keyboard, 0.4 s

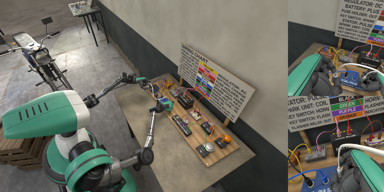R 114 933 809, 2 68 73, 100 -5 2, 1, tips 18 35 106, 18 59 107, 7 43 69, -10 41 62, -21 40 55. L -27 814 868, 58 72 -39, -55 0 -83, 0, tips 19 -35 105, 19 -55 107, 7 -45 63, -10 -43 56, -22 -41 51. Base. Camera 984, -6 72 69, 100 8 0

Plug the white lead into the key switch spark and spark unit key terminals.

R> a1 r2 s5 j2 z7 index 0 1 0 middle 0 1 2 ring 0 0 1 little 0 -1 2
